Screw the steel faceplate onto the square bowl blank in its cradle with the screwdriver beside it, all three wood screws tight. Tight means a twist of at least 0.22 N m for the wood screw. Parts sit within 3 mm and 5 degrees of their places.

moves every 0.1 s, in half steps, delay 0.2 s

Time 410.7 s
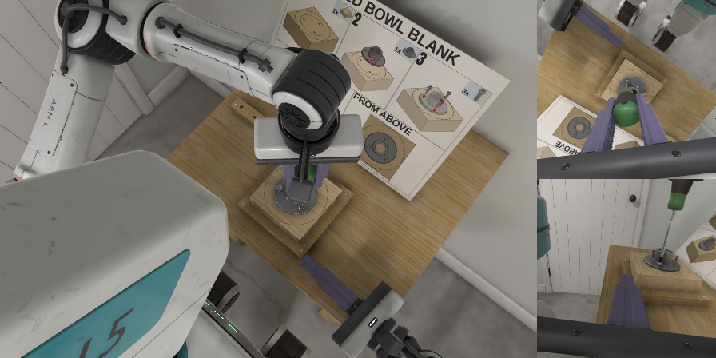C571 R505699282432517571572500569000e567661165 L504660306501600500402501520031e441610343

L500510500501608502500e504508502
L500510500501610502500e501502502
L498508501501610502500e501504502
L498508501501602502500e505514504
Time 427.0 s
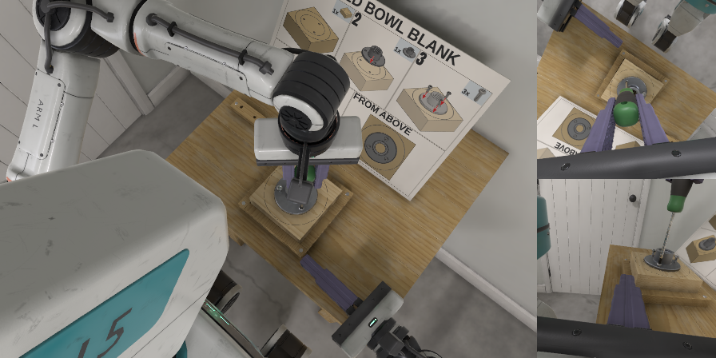C571 R505699282432517571572500569000e567661165 L504661306501600500400501500031e437601340

L500512500500550500500
L500512500500536503500
L500512500500516503500
hold
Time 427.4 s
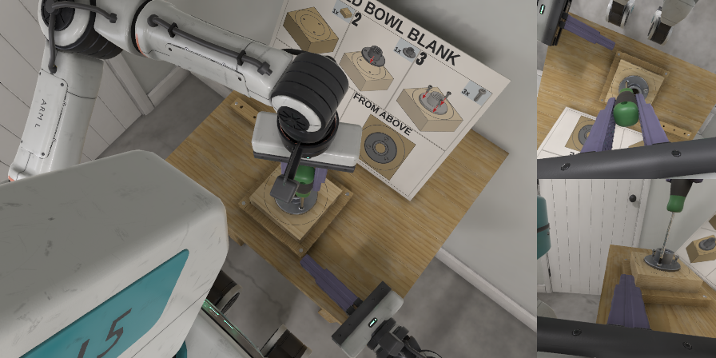C571 R505699282432517571572500569000e567661165 L504661306500600500403500523031e438603340

hold
L498512501498526501500e500506503
L500512503498548501500
L500512503500536500500
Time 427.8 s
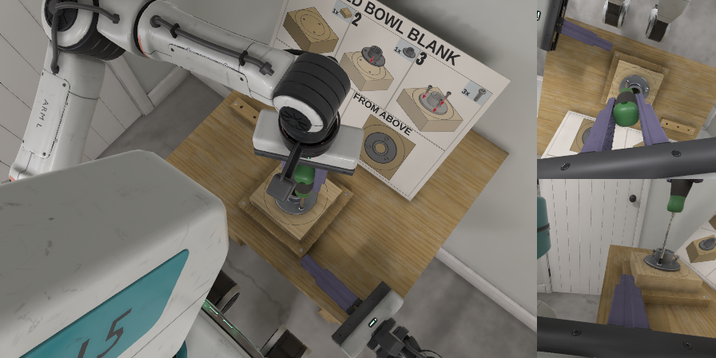C571 R505699282432517571572500569000e567661165 L504661306501600500405500533031e438604341

L501512502501516502500
hold
hold
hold
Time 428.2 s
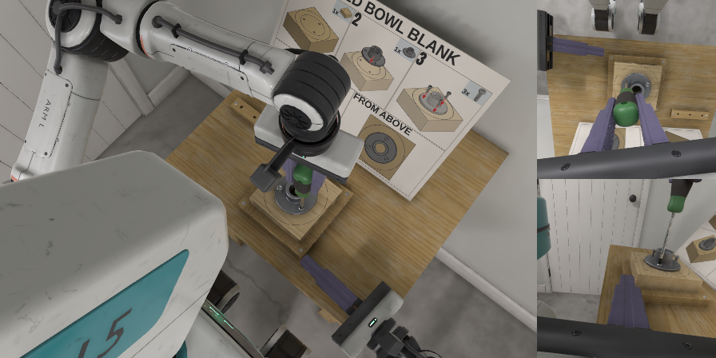C571 R505699282432517571572500569000e567661165 L505661306500600500412500548031e439605341

L498512501500526500500
L500512500500548500500
L500512500500536500500
L500512500500516500500
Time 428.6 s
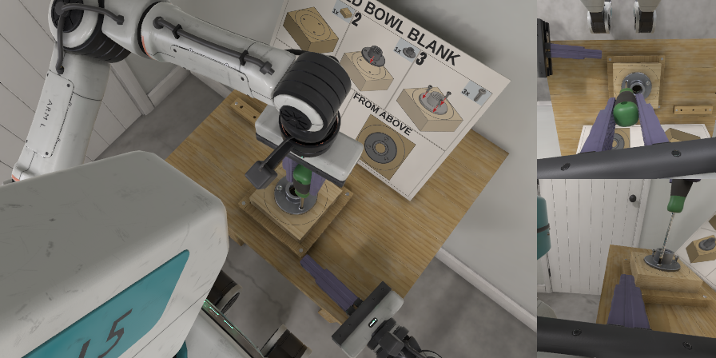C571 R505699282432517571572500569000e567661165 L505661306500600500422500563031e440607342

hold
hold
L500512503498526501500e502506503
L500514503498548501500e503512505
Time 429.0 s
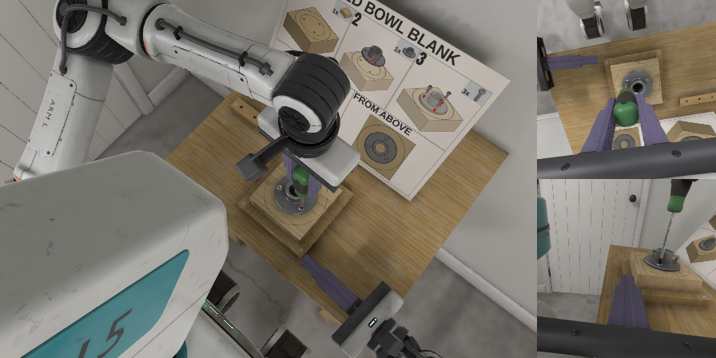C571 R505699282432517571572500569000e567661165 L504661306501600500426500568031e440607342

L498514501501536502500
L500514500501516502500
hold
hold
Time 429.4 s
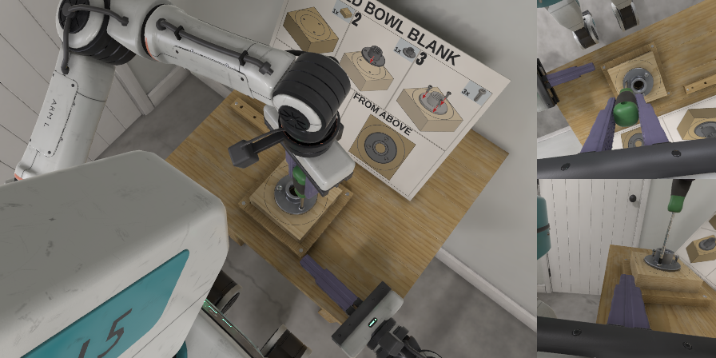C571 R505699282432517571572500569000e567661165 L505661306500600500445500583031e440608342

L500514503500526500500
L500514503500548500500
L500512503501536502500
L500512503501516502500
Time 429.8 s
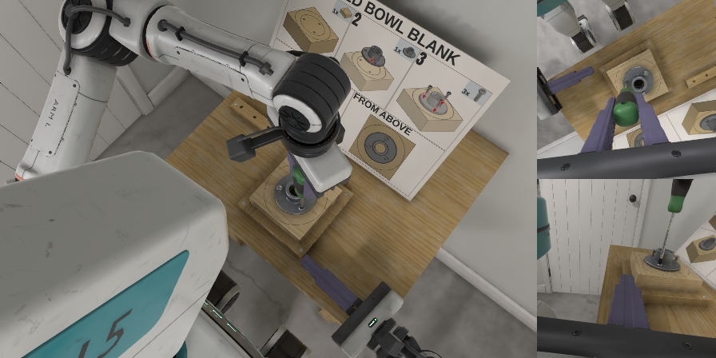C571 R505699282432517571572500569000e567661165 L504661306501600500461501592031e441610343

hold
hold
L500512503501524502500
L498512501501544502500e504510502
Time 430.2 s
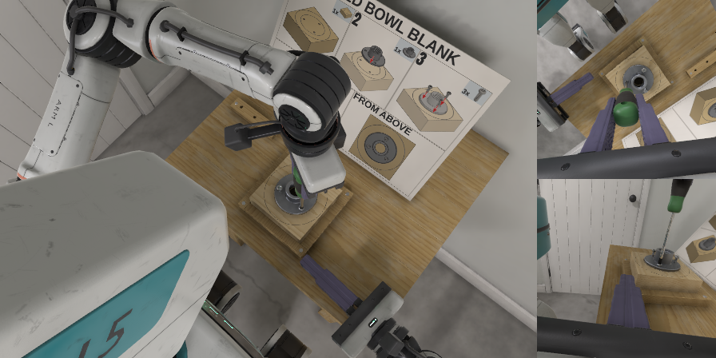C571 R505699282432517571572500569000e567661165 L504661306500600500467501594031e441610343

L498512501501534502500e501506502
L498512501501516502500
hold
hold
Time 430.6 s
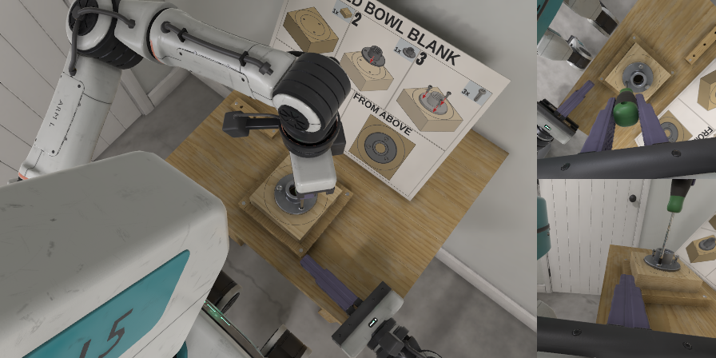C571 R505699282432517571572500569000e567661165 L504661306500600500489500599031e441611343

L500512503501524502500
L500512503501544502500
L500512503501534502500
L501512502501514502500
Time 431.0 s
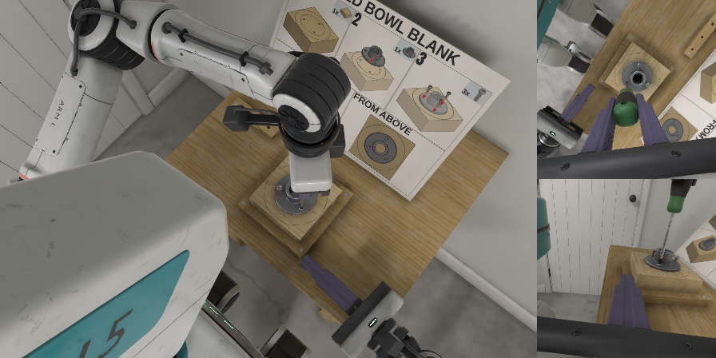C571 R505699282432517571572500569000e567661165 L504661306500600499505500600031e442613343

hold
hold
hold
L498512501500526500500
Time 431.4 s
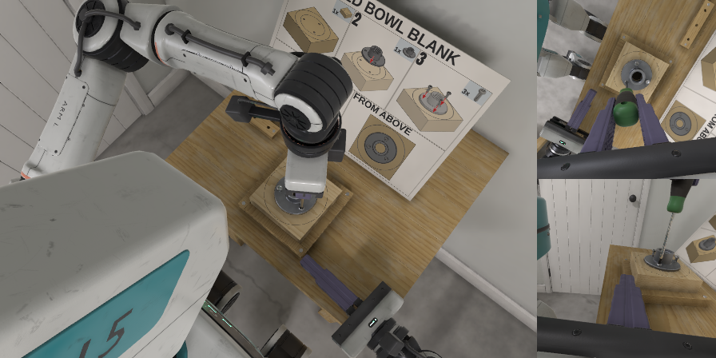C571 R505699282432517571572500569000e567661165 L505661306500600500511500599031e443613343

L498512501500546500500e501510504
L500512500500534500500
L501512502501514502500
hold
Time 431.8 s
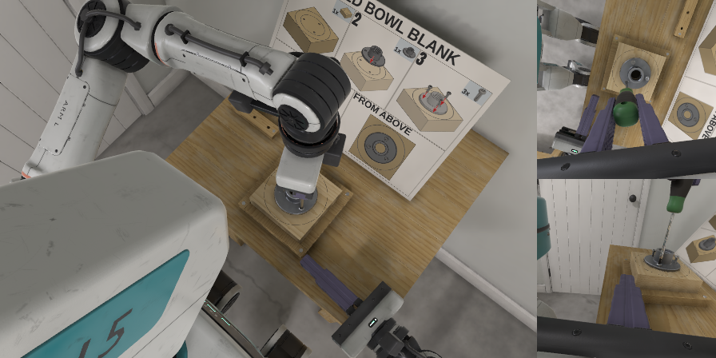C571 R505699282432517571572500569000e567661165 L504661306500600500532500595031e443614344

hold
hold
L498502501
L500494503500498500500
L500490503500490500500
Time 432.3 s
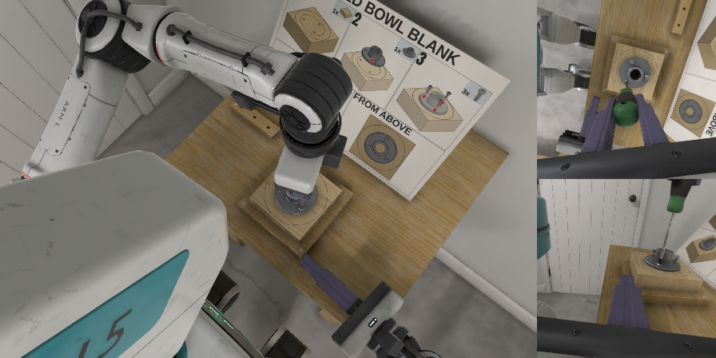C571 R505699282432517571572500569000e567661165 L504661306500600500534500594031e443614344

L500488500503474500500
L500494500503442500500
L501500502500412500500e489478495
L500500503499402498500
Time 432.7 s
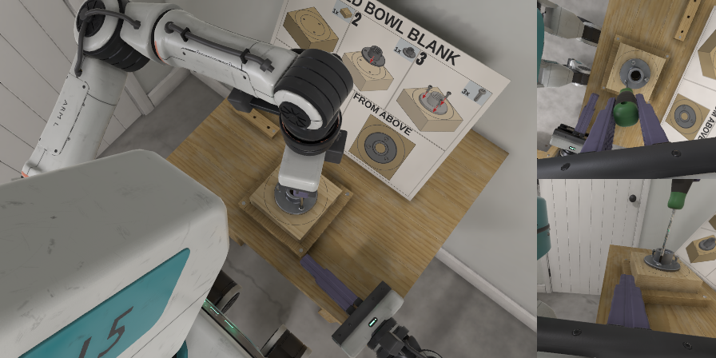C571 R505699282432517571572500569000e567661165 L504659306500600500510500600031e443612343

L500498500500400500500e488476494
L500500500500398500500
L500500500500398500500e489474491
L499500498500398500500
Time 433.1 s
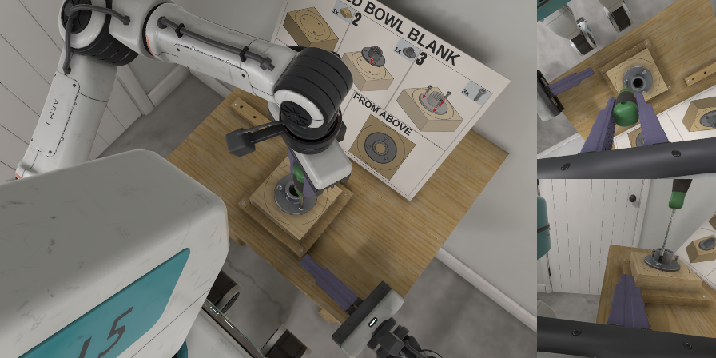C571 R505699282432517571572500569000e567661165 L505659306500600500438500578031e440607342

L499498498500398500500e489474488
L500500500500400500500
L500500500500400500500e489474488
L498500501500398500500
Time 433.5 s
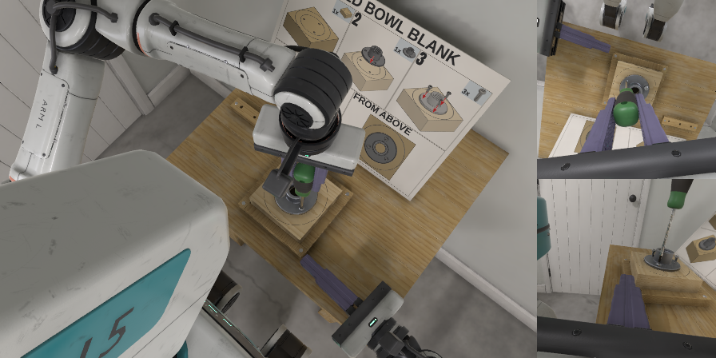C571 R505699282432517571572500569000e567661165 L504659306500600500401500512031e438602339

L498498501500398500500e488470484
L498498501500398500500
L500500500500398500500e490472480
L499502498500400500500
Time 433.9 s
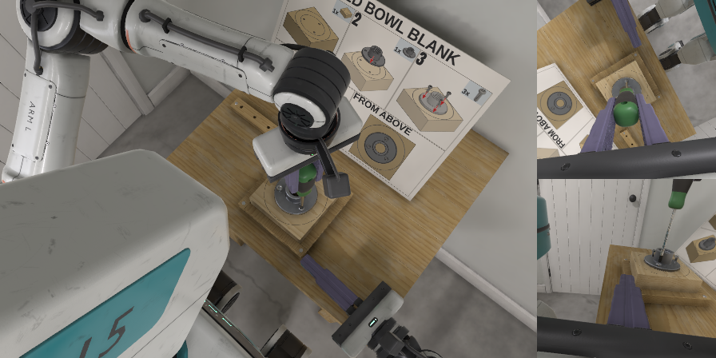C571 R505699282432517571572500569000e567661165 L504659306500600500421500438031e435595336

L499502498500406500500e493474480
L500502500500442500500
L500500500500480500500
hold
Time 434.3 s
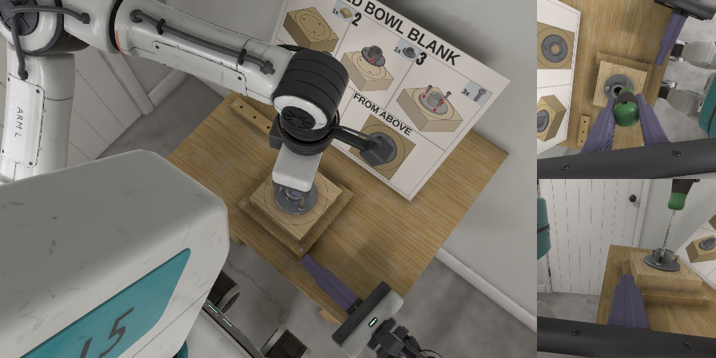C571 R505699282432517571572500569000e567661165 L504660306500600500473500404031e434590332

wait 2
L500502497
L500506497
L500508500
L500510500
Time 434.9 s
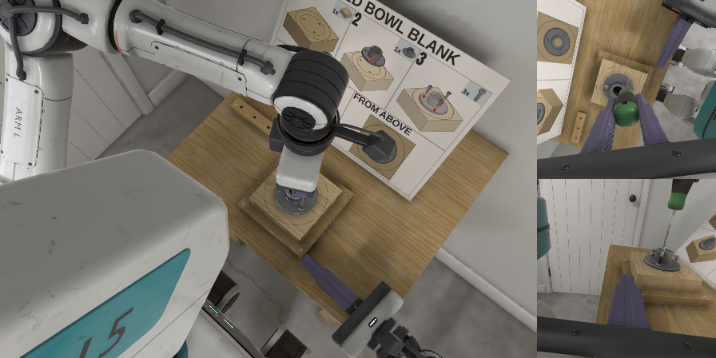C571 R505699282432517571572500569000e567661165 L504660306500600500475500403031e434590332

L502510499500506500500
L502512499500538500500
L500512500498566501500e504522517
L500512503497550500500e499516513
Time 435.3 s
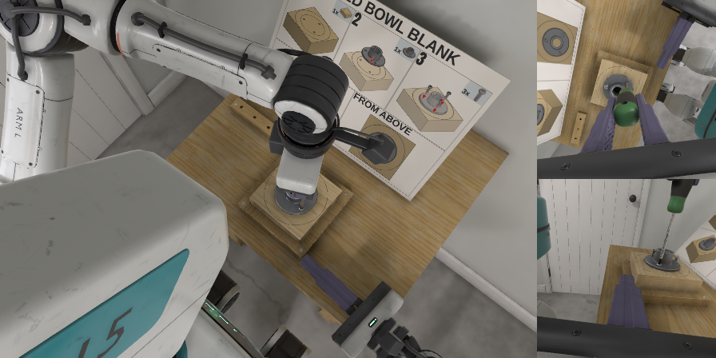C571 R505699282432517571572500569000e567661165 L504661306500600501470501405031e435592333

L498510501497522500500
L500510500
hold
hold
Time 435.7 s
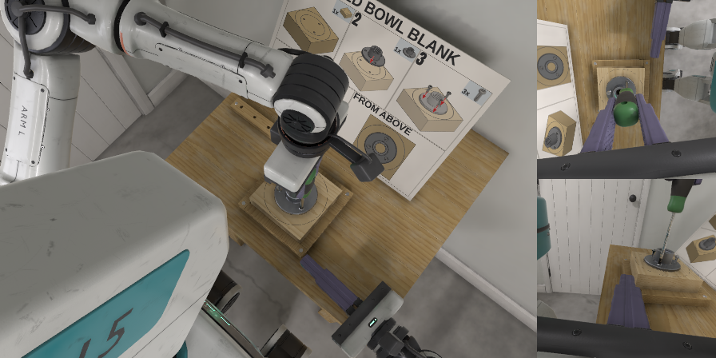C571 R505699282432517571572500569000e567661165 L504661306500600500445501417031e434593334

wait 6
L500510500500506500500
hold
hold
L502504499498502501500
L502498499498498501500
L499490498500490500500
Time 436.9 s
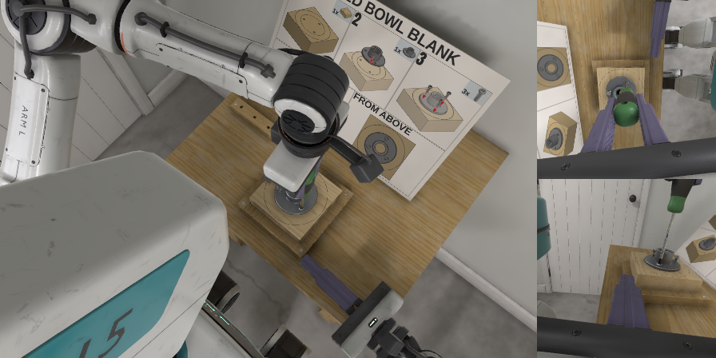C571 R505699282432517571572500569000e567661165 L504661306500600501444500417031e435593334

L497484500499480498500
L497478500499470498500
L498482501500464500500
L499482498501464502500e496480483
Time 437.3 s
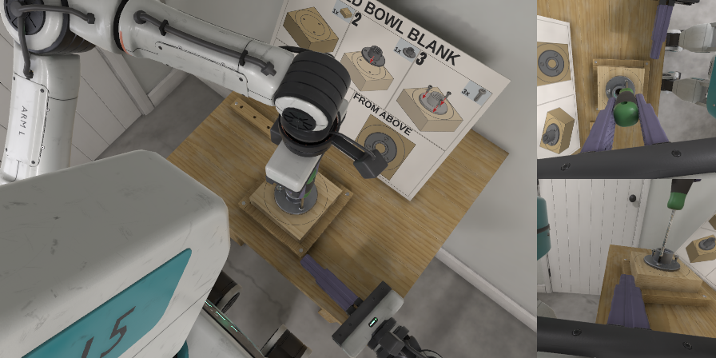C571 R505699282432517571572500569000e567661165 L504658306500600500454500411031e434592333

L499484498500464500500e496480483
L500486500500462500500e493484487
L500490503500462500500e495488489
L498494504500464500500e495488489
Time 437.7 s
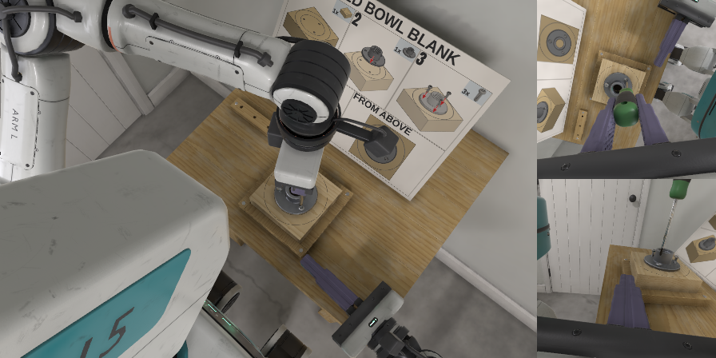C571 R505699282432517571572500569000e567661165 L504655306500600500477500403031e433588331

L496496505500464500500
L493496505500464500500
L492496506500464500500
L489498508500464500500
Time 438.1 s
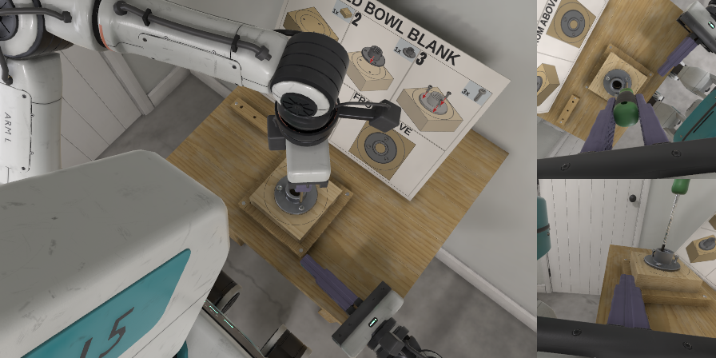C571 R505699282432517571572500569000e567661165 L503654307500600500506500400031e431586329

L487498512500464500500e483488493
L487498512500464500500e481486491
L488498511500464500500
L489498508500464500500
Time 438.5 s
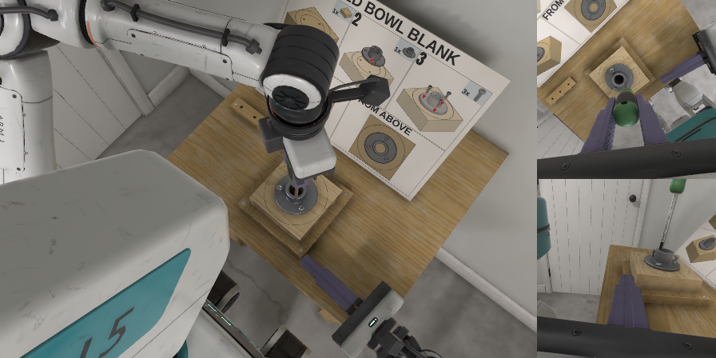C571 R505699282432517571572500569000e567661165 L501653309500600500537500407031e427583327

L489498508500464500500
L488500511500464500500e487502507
L488502511500464500500e488506511
L488502511500464500500
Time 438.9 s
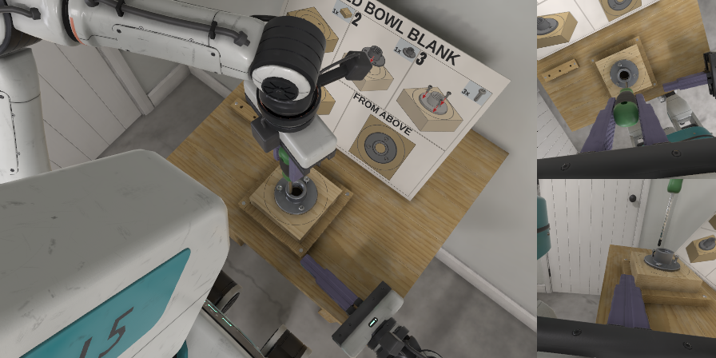C571 R505699282432517571572500569000e567661165 L498653311500600500561500421031e424582327

L487500509500462500500
L489500508500462500500
L490502507500464500500e493506507
L493502505500464500500e496506508
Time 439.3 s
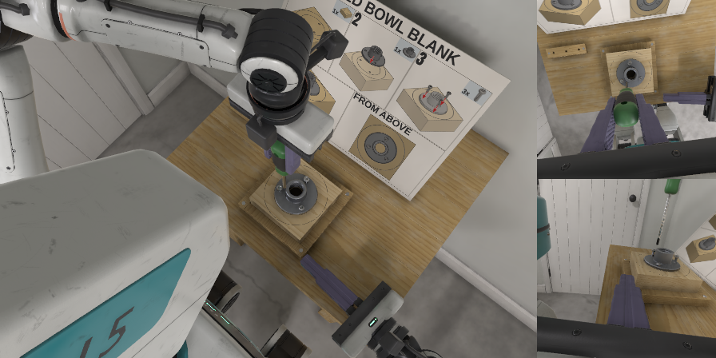C571 R505699282432517571572500569000e567661165 L495653313500600500581500442031e421582327

L496504505500464500500
L498504504500464500500
L500504503500464500500e502506506
L500504503500464500500
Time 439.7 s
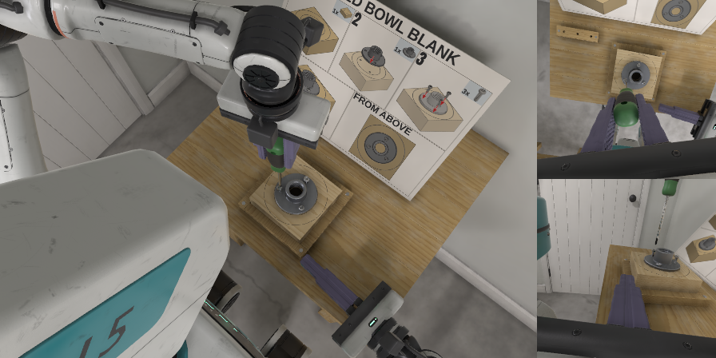C571 R505699282432517571572500569000e567661165 L494654314500600500593500464031e420582328

L500506503500464500500
L500508500500464500500
L500508500500466500500e504508509
L500504500500480500500e503512515
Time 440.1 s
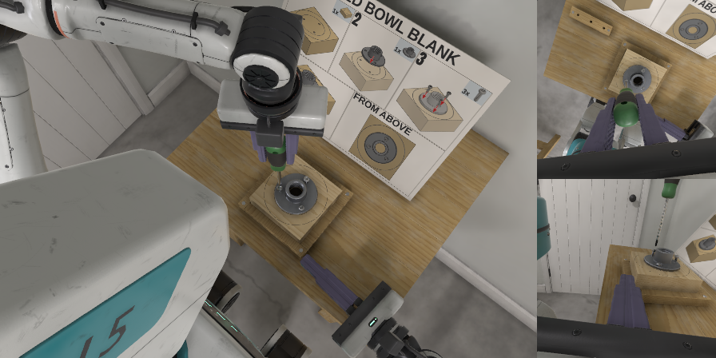C571 R505699282432517571572500569000e567661165 L494655315500600500600500495031e420582328

hold
hold
L499502498500500500500
L496504498
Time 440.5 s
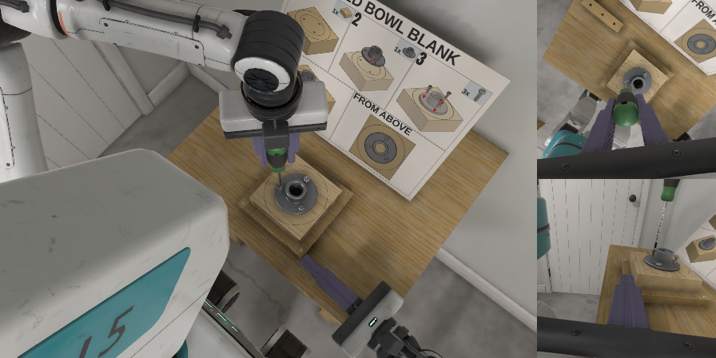C571 R505699282432517571572500569000e567661165 L494656315500600500600500507031e420584330

L497504500
L500506500
L503508500
L500506500
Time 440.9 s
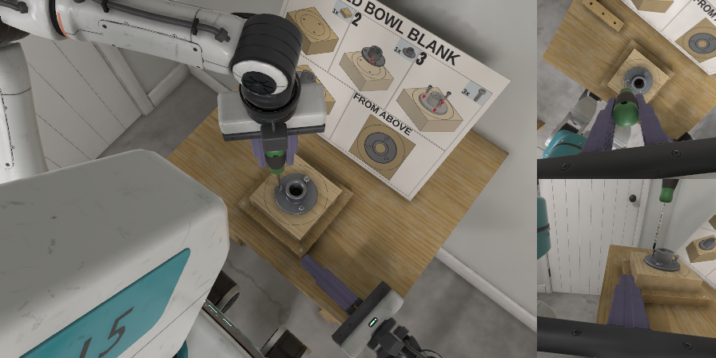C571 R505699282432517571572500569000e567661165 L493657315500600500600500508031e420584330

hold
hold
L500506500500544500500
L500508500500588500500e507526527
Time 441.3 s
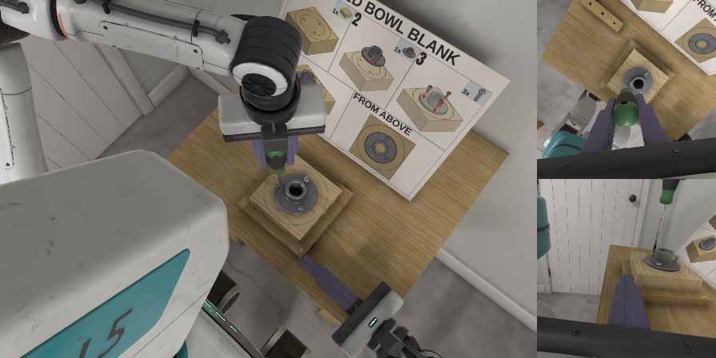C571 R505699282432517571572500569000e567661165 L494657315500600500600500508031e420584330

L500510500498604501500e508530529
L498510501498606501500e507534530
L498510501498606501500e507534530
L497510500498606501500e507534527
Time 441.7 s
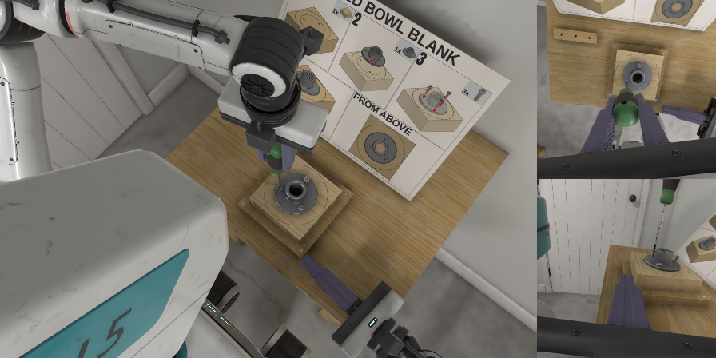C571 R505699282432517571572500569000e567661165 L494657315500600501580500439031e421590336

L499510498498606501500e507534524
L499510498498606501500e509532523
L499508498497606502500e509532523
L497508500497606502500e510532520
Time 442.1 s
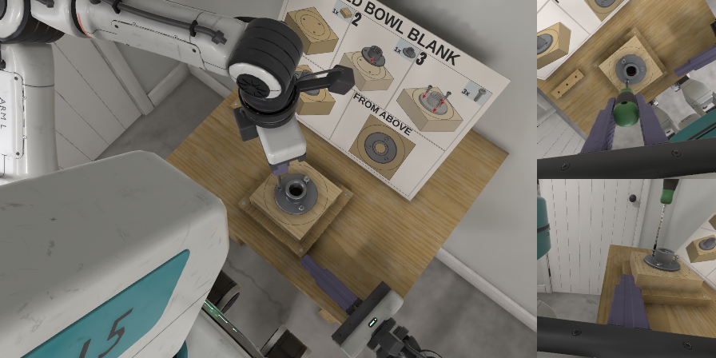C571 R505699282432517571572500569000e567661165 L493657315500600501512501401031e423596340

L497508500498608501500e510534520
L499508498498608501500e511534519
L499508498498610504500e513532515
L499508498498610504500e514530512
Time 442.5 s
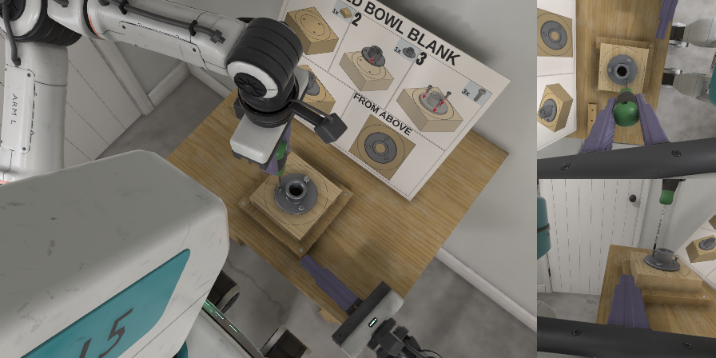C571 R505699282432517571572500569000e567661165 L493658315501600501447502415031e424600343

L499510498498610504500e512530513
L499510498498610501500e514530512
L499510498498610501500e514530512
L499510498498610504500e509518506
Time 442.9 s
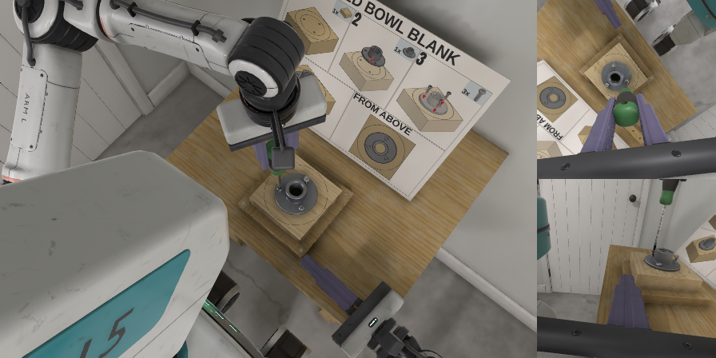C571 R505699282432517571572500569000e567661165 L494658315501600501401501489031e427607347

L499510498500610503500e504508502
L498510497500610503500e505510504
L499510498500610503500e504504502
L499508498498610504500e504508502
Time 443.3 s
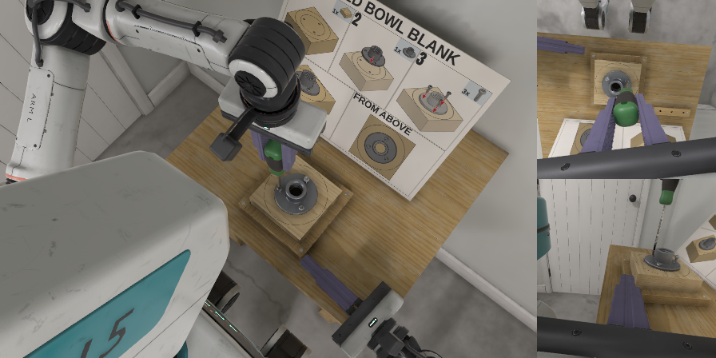C571 R505699282432517571572500569000e567661165 L494658315501600501417500556031e428609347

L499508498500610503500e509520506
L499508498500602503500e511526509
L497508500500566503500e509518506
hold
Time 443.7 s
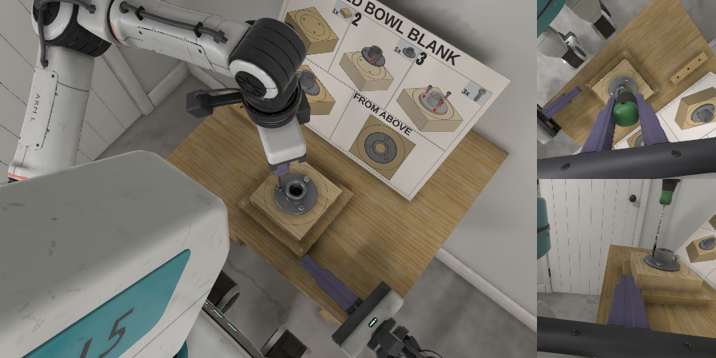C571 R505699282432517571572500569000e567661165 L494658315501600501481500598031e429611348

L497508500498508501500
hold
L500506500
L499502498
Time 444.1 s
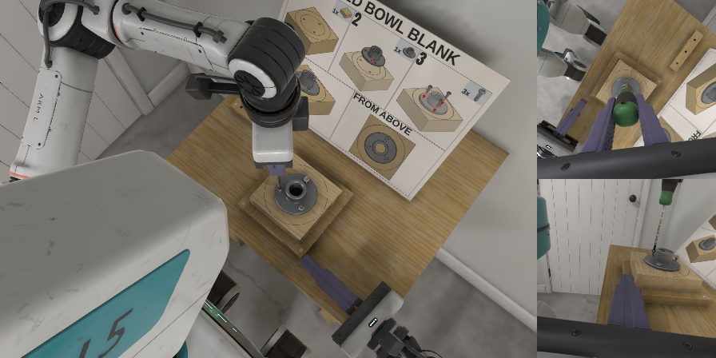C571 R505699282432517571572500569000e567661165 L494658315501600500499500600031e430613348

L499496498500502503500
L499492498500492503500
L499490498498476501500e491474491
L496490498498444501500e482458486
